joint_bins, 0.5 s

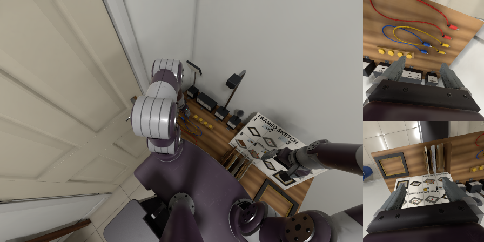R joints 2 3 22 128 0 26 -2, 320 -200 333, 0 0 -100, 0 100 0, 94. L joints 36 -3 90 77 67 8 -98, 328 344 163, 25 2 -97, -7 100 0, 89. Torso joints 855. Base. Camera -13 43 930, 33 30 -90, 67 -74 0

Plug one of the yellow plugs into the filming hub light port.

128 128 128 128 128 128 128 255 123 147 115 124 151 113 163 203 128 128 128 128
